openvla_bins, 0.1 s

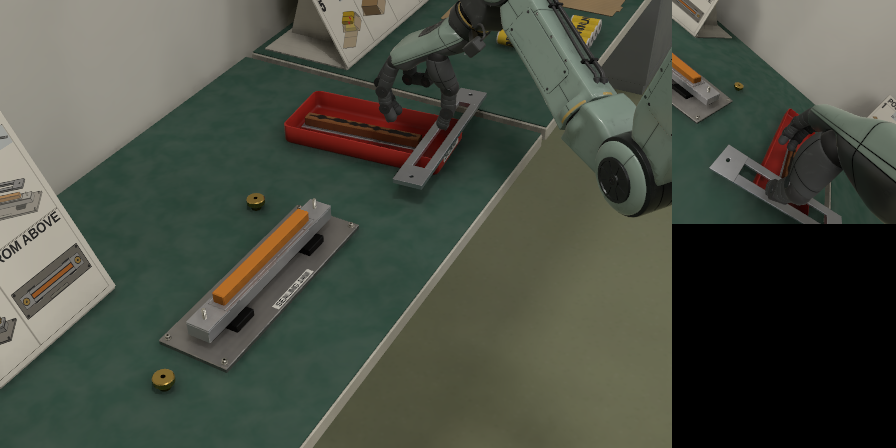R 128 -172 1494, 4 79 61, -89 -24 37, 63, tips 19 16 149, 31 97 150, 8 97 150, -13 49 80. Camera 1737, -4 -79 -61

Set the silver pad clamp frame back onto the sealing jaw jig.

136 123 136 127 126 127 141 128 128 128 128 128 128 128 128 128 128 128 128
